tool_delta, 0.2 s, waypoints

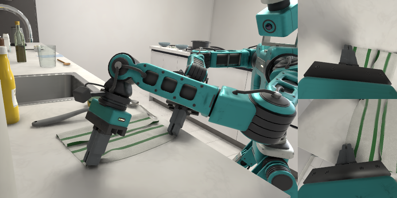R 82 281 611, -36 66 -66, -87 1 49, 4. L -112 283 452, -32 91 -25, -64 -1 77, 2. Camera 1210, 1 30 95, 100 -4 0

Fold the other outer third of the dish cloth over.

R496500503500499500502 L499499505501499500499
